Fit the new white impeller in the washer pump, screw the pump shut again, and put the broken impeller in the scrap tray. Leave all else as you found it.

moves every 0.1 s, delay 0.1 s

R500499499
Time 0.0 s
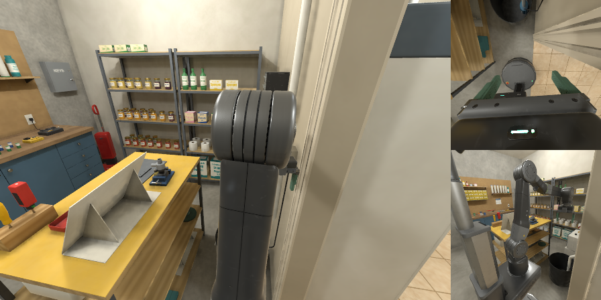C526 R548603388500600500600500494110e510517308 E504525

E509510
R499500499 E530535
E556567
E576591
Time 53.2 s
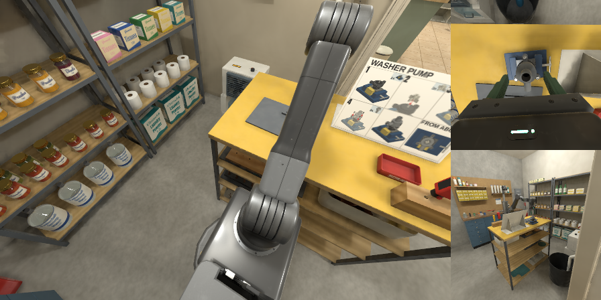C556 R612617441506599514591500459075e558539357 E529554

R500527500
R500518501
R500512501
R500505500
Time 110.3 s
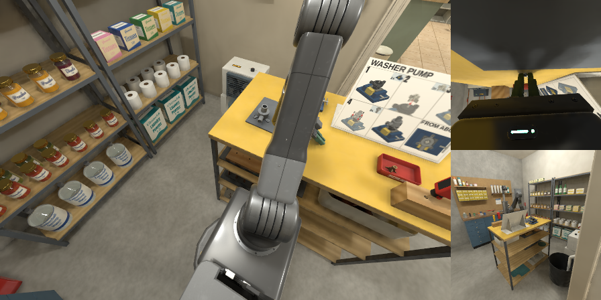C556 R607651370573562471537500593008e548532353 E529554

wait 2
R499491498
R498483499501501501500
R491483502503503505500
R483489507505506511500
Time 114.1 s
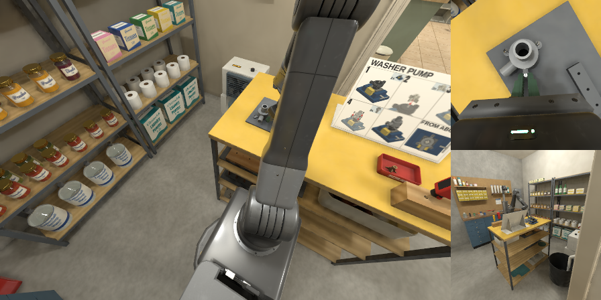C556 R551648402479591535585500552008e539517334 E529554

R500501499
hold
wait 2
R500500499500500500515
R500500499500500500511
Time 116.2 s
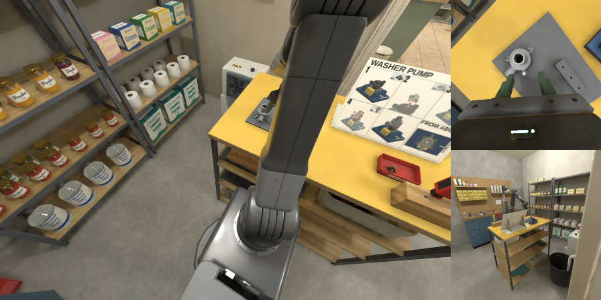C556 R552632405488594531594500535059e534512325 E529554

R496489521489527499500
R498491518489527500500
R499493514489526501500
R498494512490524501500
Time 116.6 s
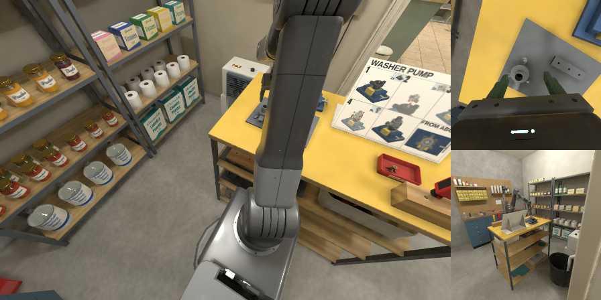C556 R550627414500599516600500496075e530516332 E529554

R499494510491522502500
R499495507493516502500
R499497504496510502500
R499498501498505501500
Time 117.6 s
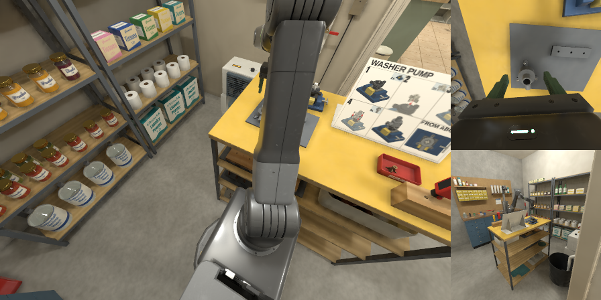C556 R549625420500600500592500460075e530521342 E529554

R492508481507500498500
R489513475509500496500
R489521476509500496500
R494529486506500497500
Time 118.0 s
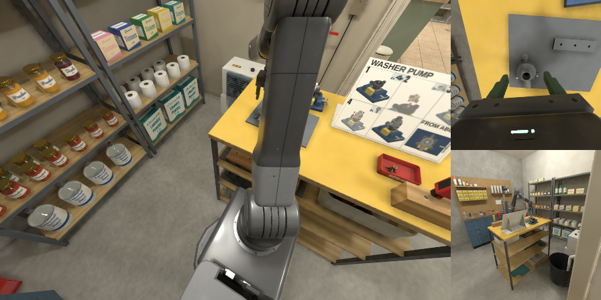C556 R546630412504599510592500460075e528517335 E529554

R499533498
R502531503
R502525503
R501517501
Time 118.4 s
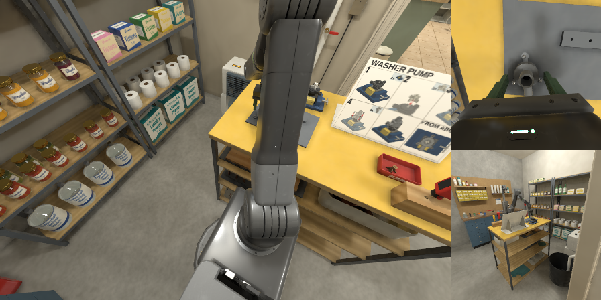C556 R545644411506599513592500460075e526519339 E529554

R501511500
hold
R500501499
R500499499500500500466
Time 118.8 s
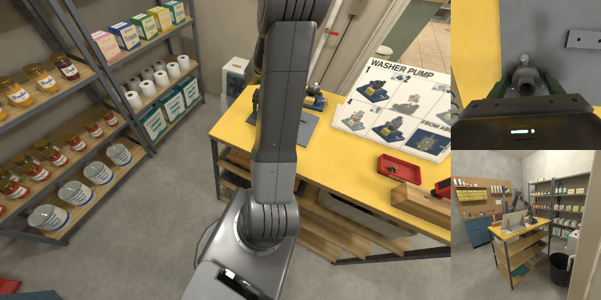C556 R545648412506599513592500460075e527522343 E529554

hold
hold
hold
hold
hold
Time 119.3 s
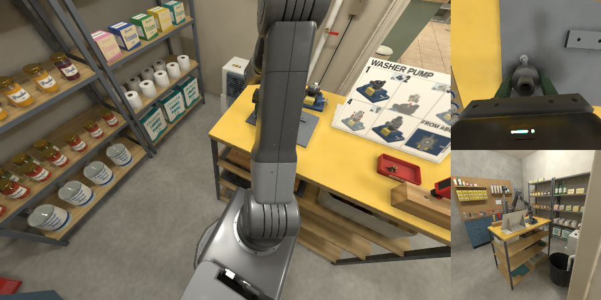C556 R545648412506599513592500460054e527522343 E529554

hold
hold
hold
hold
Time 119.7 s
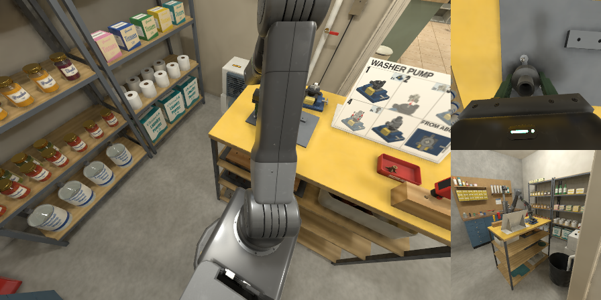C556 R545648412506599513592500460054e527522343 E529554

hold
R500493499
R500485499
R500473498
R501463499
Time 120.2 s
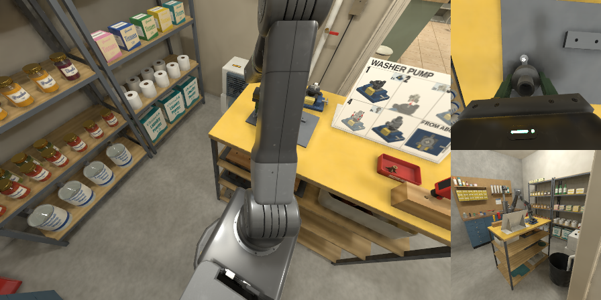C556 R545645412506599513592500460054e527521341 E529554

R505455501
R511453503
R523462509
R536475516
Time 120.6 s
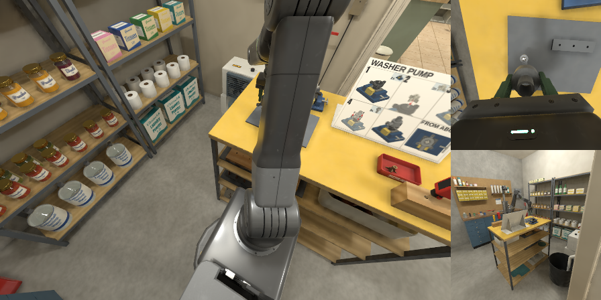C556 R548627413506599513592500460054e528515331 E529554

R544486520
R546492521
R547494521
R547495520501499500500
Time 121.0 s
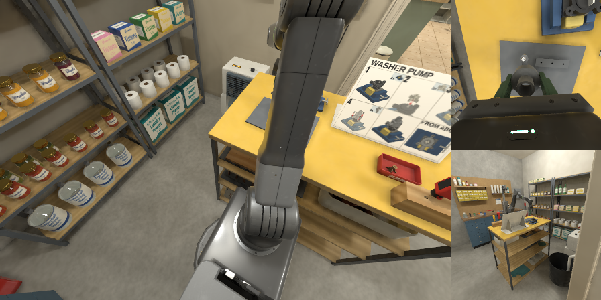C556 R565619421506599513592500460054e535518336 E529554

R547495520
R547495520
R546495521
R546495521
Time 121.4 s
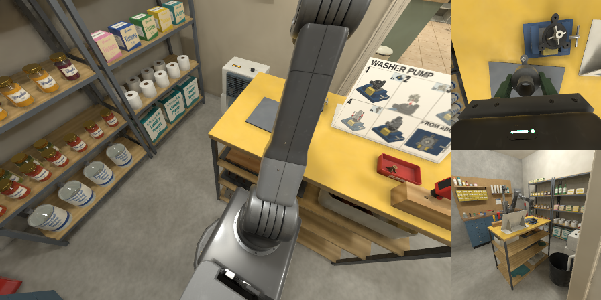C556 R586617431505599514592501461054e545525345 E529554

R543497518
R538500515
R527502510
R517503505
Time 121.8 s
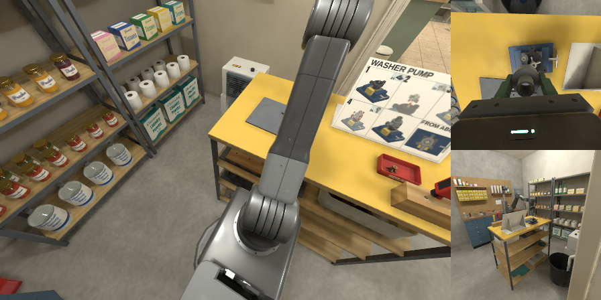C556 R605617439505599514592501461054e555535354 E529554

R507501502
hold
hold
hold
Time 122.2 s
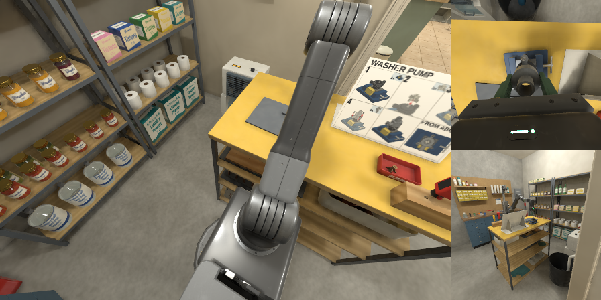C556 R610618441505599514592500461054e557538357 E529554

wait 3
R500506498
R500513498
R500516498
R500515499
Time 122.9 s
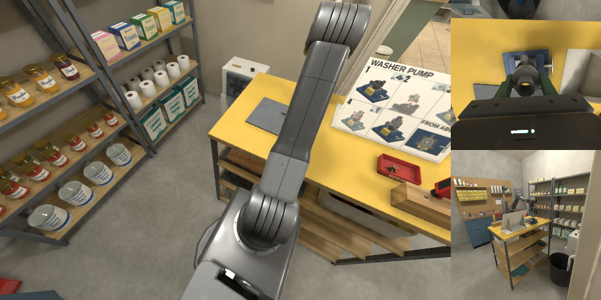C556 R610622441505599514592500461054e558539357 E529554

R500513499
R500510499
R500507499
R499505499
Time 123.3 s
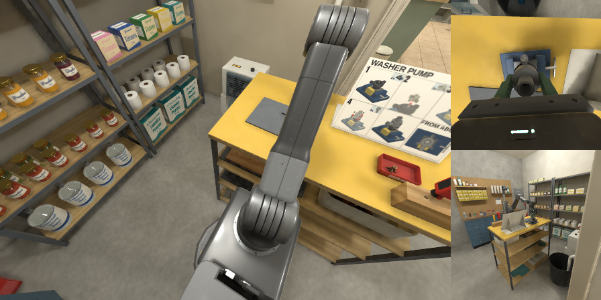C556 R610627441505599514592500461054e558540358 E529554

R499504499
R499503499
R500502499
hold
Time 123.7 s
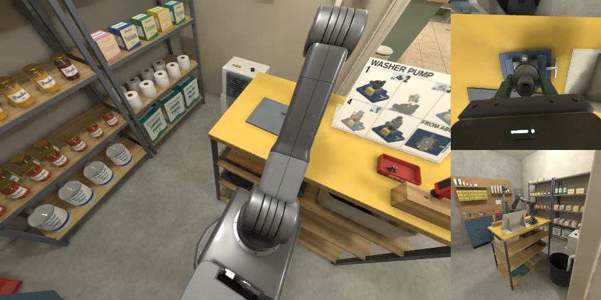C556 R610629441506599514592500461054e558541359 E529554

hold
R500502499500500500521
hold
hold
hold
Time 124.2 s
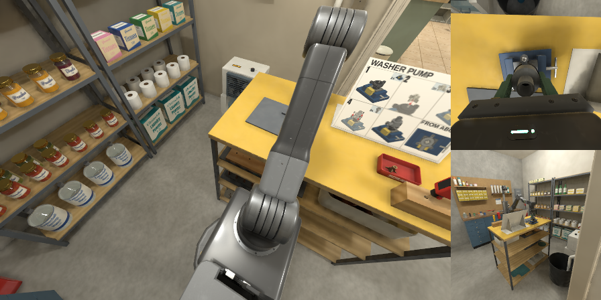C556 R610629441506599513592500461064e558541359 E529554

hold
hold
hold
hold
R499487499
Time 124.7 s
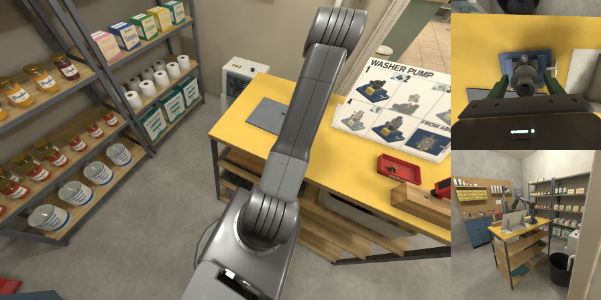C556 R610630441506599513592500461075e558541359 E529554

R500474498
R500460496501501500500
R501456493501503500510
R505467479503508499500
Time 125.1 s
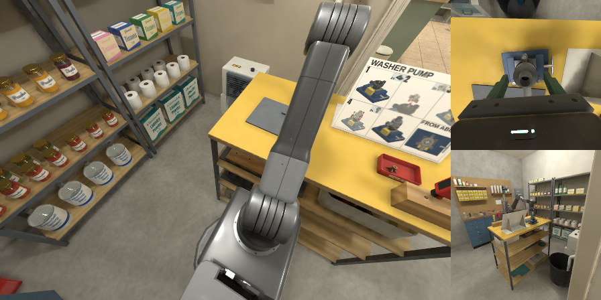C556 R610620440506599514592500460075e557538356 E529554

R509485465505514497500
R510494458505517497500
R509497457505517497500
R510498458505516496500
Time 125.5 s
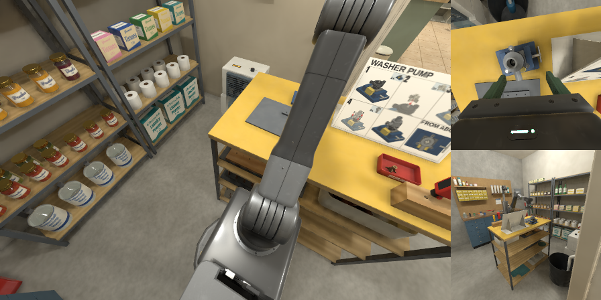C556 R613610428512598518583500444085e555527344 E529554

R510498457504516495500
R510498457504517495500
R510498457504517495500
R510498457503517495500
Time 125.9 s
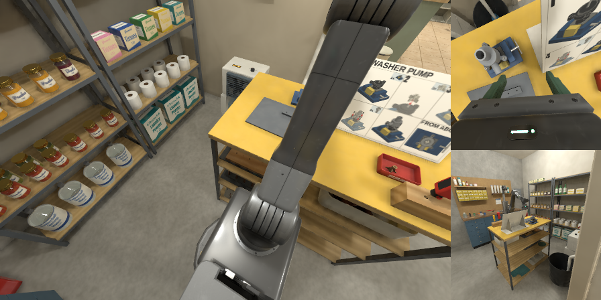C556 R618610409523595521566500425085e551517330 E529554

R510498456503517495500
R510497457503516495500
R510497456502516494500
R510498456502517494500
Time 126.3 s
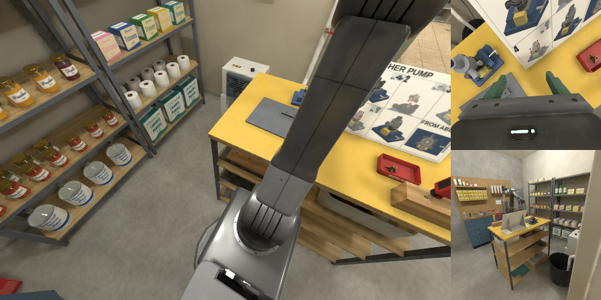C556 R623609390535592518545501411085e548512319 E529554

R510498456502517494500
R510497455501517494500
R510497455501517494500
R510498455500517493500
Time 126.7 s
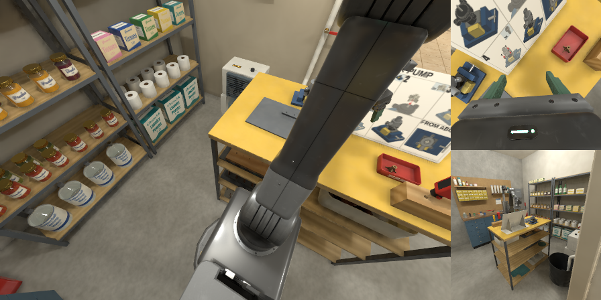C556 R628608371547588510520500402085e545509310 E529554

R510498455500517493500
R509497456500516494500
R509497455499516494500
R509498455498517493500
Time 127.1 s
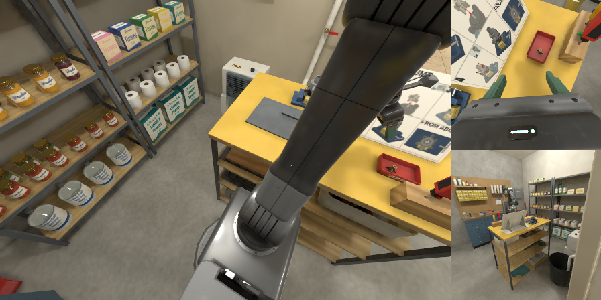C555 R632607351556583498495501400085e543507303 E529554

R509498455498517493500
R509497455498517494500
R508497455498517494500
R507498458498516494500
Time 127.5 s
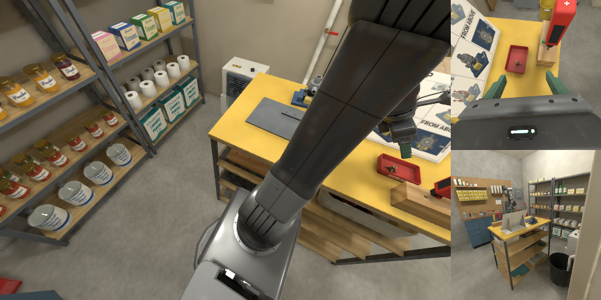C555 R637606331561577481470500405085e543506300 E529554

R506498463498514495500
R504498472498510497500
R502499483498506498500
R500499492
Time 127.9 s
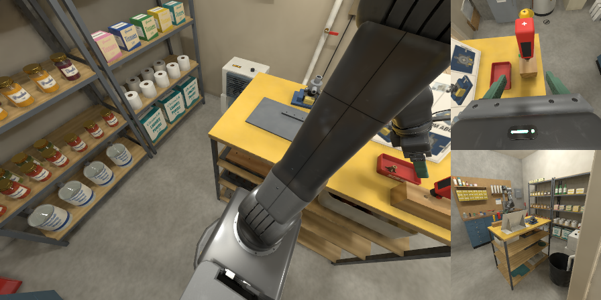C555 R639606315561572466451500413085e544506298 E529554

hold
hold
hold
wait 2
R500500501
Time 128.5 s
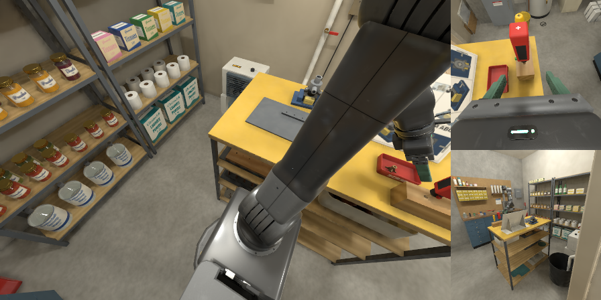C555 R640606313561571464449500414085e545506298 E529554

hold
R499500501
hold
hold
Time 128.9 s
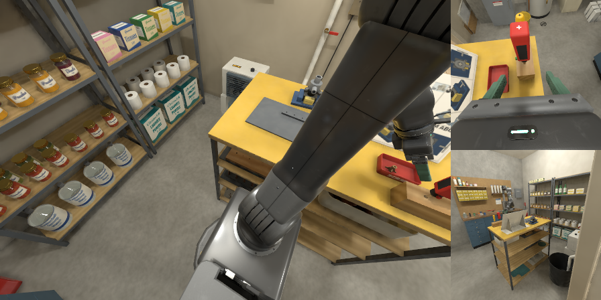C555 R640606314561571464449500414085e545506298 E529554

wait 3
R506507496
R514516491
R522525487500501500500
R527531484
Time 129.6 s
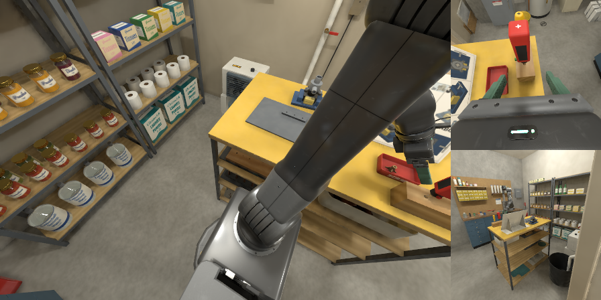C555 R643609312561571464449500414085e549507300 E529554

R527532483
R524529484
R519523487
R513517490
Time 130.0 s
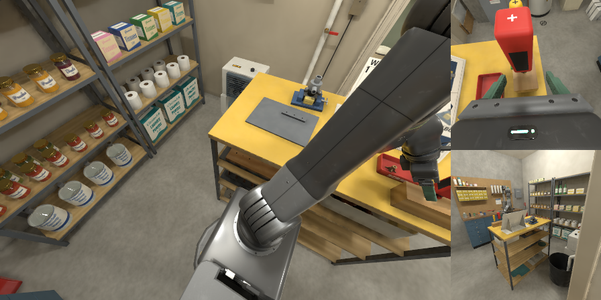C555 R654623305560571463448500415085e565513303 E529554

R505508491
R498502492
R495500492
R494499493
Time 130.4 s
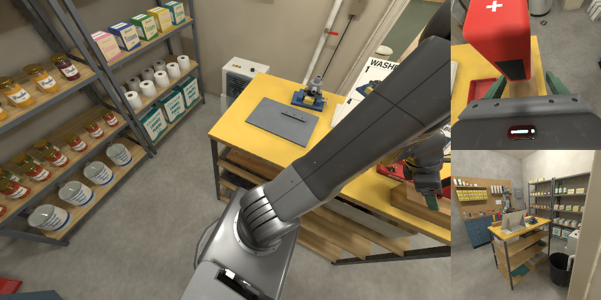C555 R658628301560571463448500414085e570515303 E529554

R496499495
hold
hold
hold
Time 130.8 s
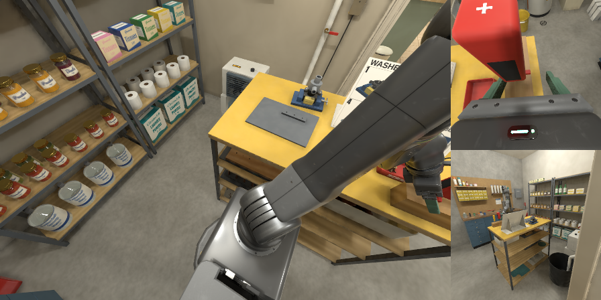C555 R657628299560571464448500414085e570514301 E529554

R498489505502500503500
R497479511504500507477
R497473513506500511500
R500473513508500513500
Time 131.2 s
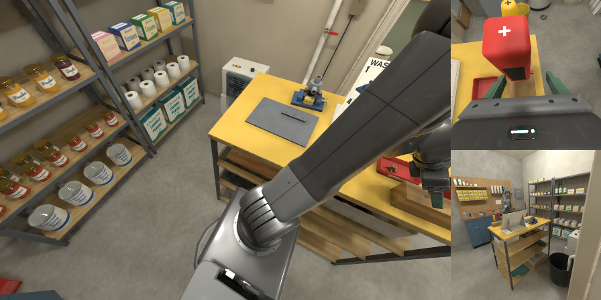C555 R656622302555576467448500414085e566512301 E529554

R504483507509500514500
R509495499508500514500
R509501495506500510500
R506501496503500506500
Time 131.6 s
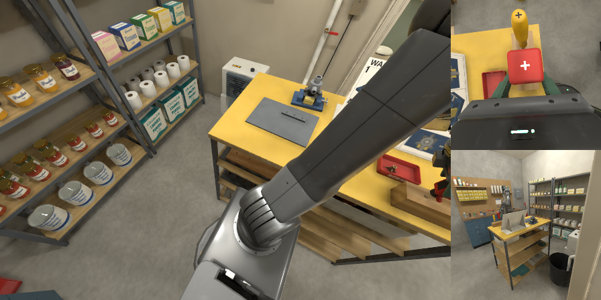C555 R659616304539589477448500414062e563511300 E529554

R502500498501500503500
hold
hold
R498499500500500500467
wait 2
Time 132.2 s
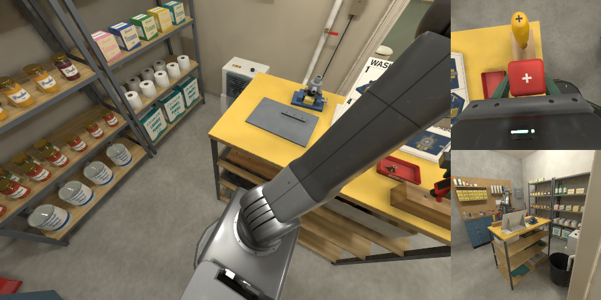C555 R660617303535591479449500414062e565512300 E529554

hold
hold
hold
hold
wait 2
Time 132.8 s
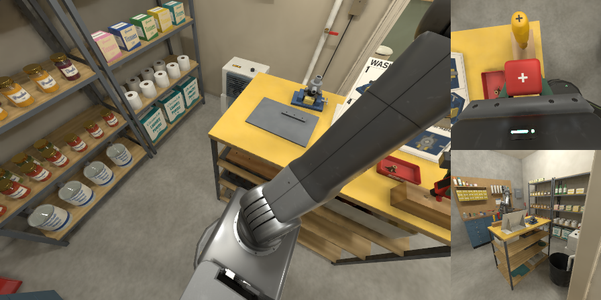C555 R660617303535591479449500414042e565512300 E529554

hold
R498499499
hold
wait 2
R498488500
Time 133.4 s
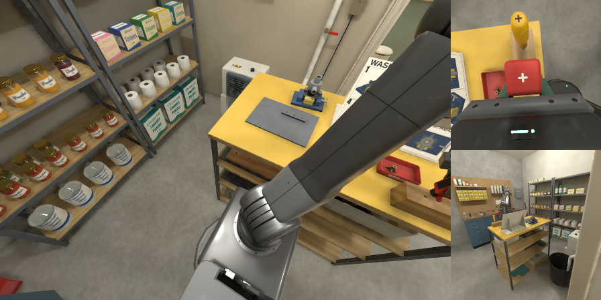C555 R660617303535591479449500414042e565512300 E529554

R498476499
R498467500
R498463500
R498461501
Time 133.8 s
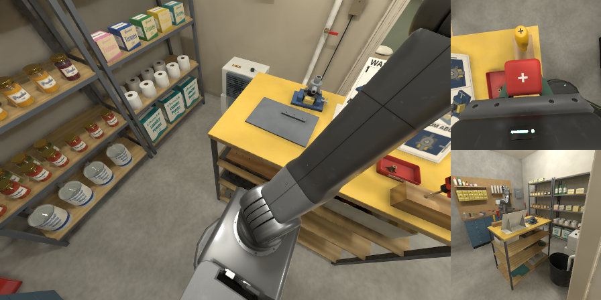C555 R660606303535591479449500414042e561510298 E529554

R497464504500499500500
R491472517500496499500
R485482532500492499500
R480489542500490500500
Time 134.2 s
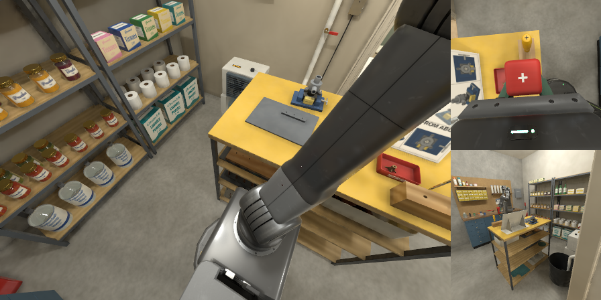C555 R658593308536591481452500412042e554508297 E529554

R478494546500489500500
R478495548500488500500
R477495548500487500500
R477496547501487500500
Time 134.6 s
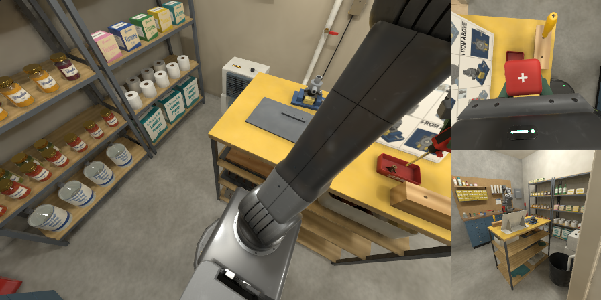C555 R649590328538591487468499405042e548507298 E529554

R477496547501488500500
R477496548500488500500
R477496548500488500500
R477496548501488500500
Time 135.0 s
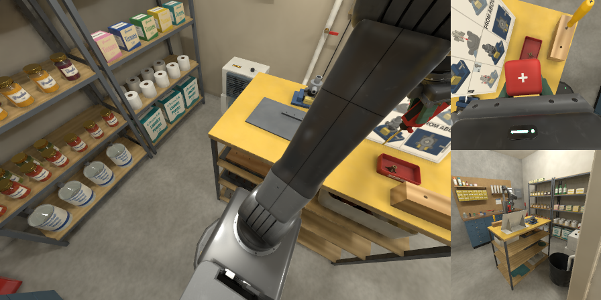C555 R639589349540591494487499401042e545507301 E529554

R477495548501488500500
R477495548501488500500
R478496548501487500500
R478496548500487500500
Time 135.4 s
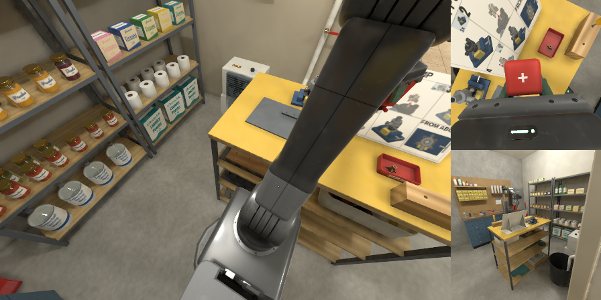C556 R629588371541591502505500400042e543507306 E529554

R477496547500488500500
R477496547501488500500
R477495547501488500500
R477495547500488500500
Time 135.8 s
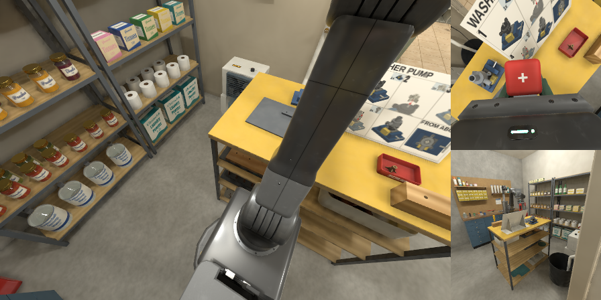C556 R619586392539591509523500403042e543509314 E529554

R477495547500488500500
R479496543501489500500
R482496538501490500500
R487496527501492500500
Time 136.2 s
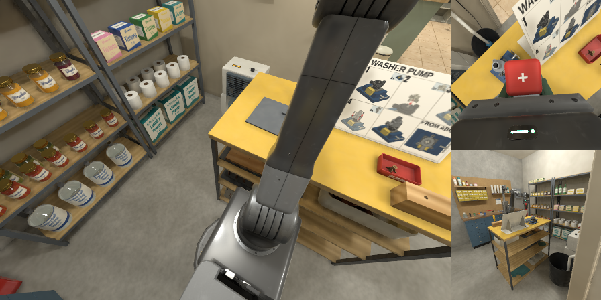C556 R610585412537592516540500408042e542513323 E529554

R491497516501495500500
R496498506
R499498501
hold
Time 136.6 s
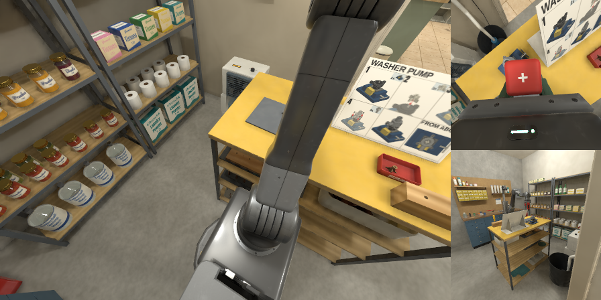C556 R606585418536591519546500411042e542514328 E529554

hold
hold
hold
R500498498
R501498497
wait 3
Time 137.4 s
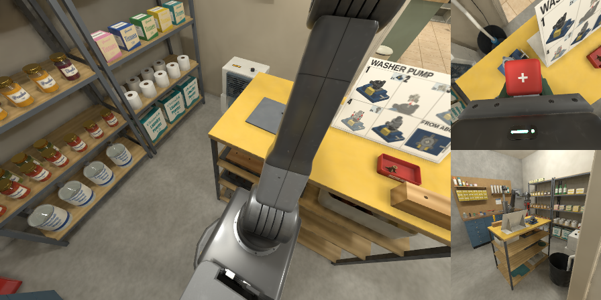C556 R607584418536591519545500411042e542514328 E529554

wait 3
R504502508500500499500
R510505518
R514508526
R515509527
